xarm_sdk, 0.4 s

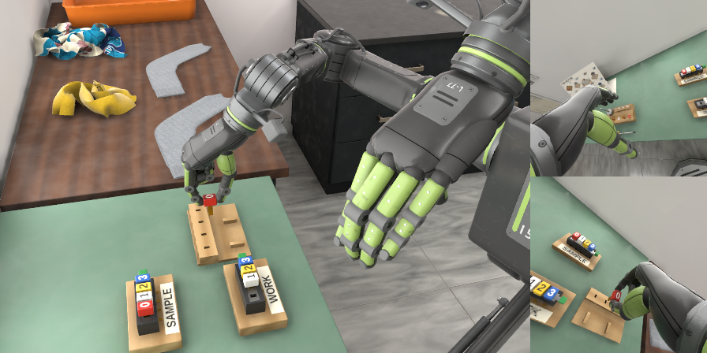R 426 -415 117, 0 0 -100, 94 -35 0, 8, tips 15 30 124, 15 62 125, 6 45 62, -10 43 56, -22 42 51. L 424 -40 344, 0 0 -100, -100 0 0, 96, tips 15 12 123, 21 -106 124, 4 -106 125, -13 -107 122, -28 -104 102. Base. Camera 731 193 649, -46 -67 -59, -83 56 1
right.set_servo_cartesian([426.3, -415.3, 117.1, 179.7, 0.0, 69.6])
right.set_gripper_position(72)
right.move_thumb(14.9, 30.5, 124.0)
right.move_index(15.3, 62.2, 125.0)
right.move_middle(6.4, 44.9, 62.4)
right.move_ring(-10.0, 43.0, 55.6)
right.move_little(-21.8, 41.7, 51.0)
left.set_servo_cartesian([424.1, -39.6, 344.3, 180.0, 0.2, -90.0])
left.set_gripper_position(850)
left.move_thumb(15.0, 12.0, 123.1)
left.move_index(21.1, -105.7, 124.2)
left.move_middle(4.0, -106.2, 125.3)
left.move_ring(-12.6, -106.9, 121.5)
left.move_little(-28.2, -104.4, 102.2)
base.move(0.0, 0.0, 0.0)

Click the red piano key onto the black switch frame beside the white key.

right.set_servo_cartesian([437.4, -311.8, 116.2, 179.7, -0.1, 70.0])
right.set_gripper_position(0)
right.move_thumb(16.2, 42.6, 120.1)
right.move_index(17.3, 49.5, 121.0)
right.move_middle(6.3, 44.4, 62.7)
right.move_ring(-10.3, 42.4, 55.7)
right.move_little(-21.1, 40.9, 51.2)
left.set_servo_cartesian([424.7, -39.6, 344.1, 180.0, 0.1, -90.0])
base.move(-0.2, 0.0, 0.0)
